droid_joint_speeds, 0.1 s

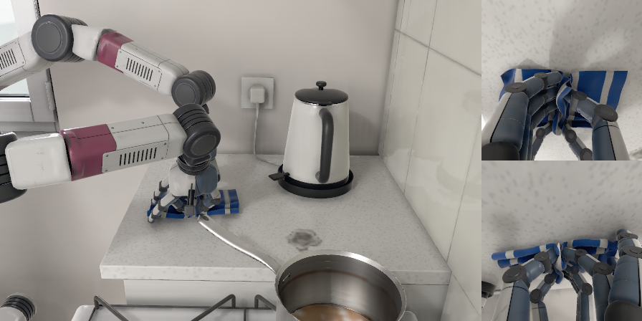R joints 115 4 78 39 128 80 26, 724 19 928, -10 42 -90, -99 -12 5, 3, tips 0 -14 143, 23 82 144, 0 7 143, -23 77 145. L joints 138 -6 19 51 -13 -71 -156, 723 93 927, -2 0 -100, 100 7 -2, 2, tips 0 10 143, 23 -10 145, 0 -10 146, -23 -9 145. Torso joints 120. Camera 843 -807 1416, -2 91 -41, 100 2 0

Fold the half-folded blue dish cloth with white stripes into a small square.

[0.01, -0.03, 0.01, -0.06, 0.01, 0.03, -0.02, 1.00, 0.000, 0.017, 0.000, 0.000, 0.000, 0.000, 0.000, -0.021, -0.006, 0.000, 0.000, 0.000, 0.00, 0.00, 0.00, 0.00, 0.00, 0.00, 0.00, 1.00, 0.000, -0.014, -0.011, 0.000, 0.025, -0.001, 0.000, 0.000, 0.000, 0.000, 0.000, 0.000, -0.001]
